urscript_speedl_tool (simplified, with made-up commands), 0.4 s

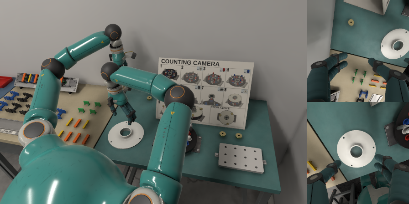R -198 668 694, 1 100 -1, 81 -1 -58, 81, tips 0 -50 146, 12 48 147, -12 49 147. L -207 609 910, 0 100 -1, -4 -1 -100, 49, tips 0 34 145, 12 -32 146, -12 -33 146. Base. Camera 789, -6 65 76, 100 9 0

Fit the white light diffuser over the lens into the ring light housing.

right: speedl(in_tool([-0.006, -0.013, 0.168, 0.01, 0.00, -0.03]), a=5)
right: rq_move(92)
right: set_thumb([0.000, 0.000, 0.000])
right: set_index([0.000, 0.000, 0.000])
right: set_middle([0.000, 0.000, 0.000])
left: speedl(in_tool([0.000, 0.000, 0.000, 0.00, 0.00, 0.00]), a=5)
left: rq_move(155)
left: set_thumb([0.000, 0.000, 0.000])
left: set_index([0.000, 0.000, 0.000])
left: set_middle([0.000, 0.000, 0.000])
set_base([0.000, 0.000, 0.000])
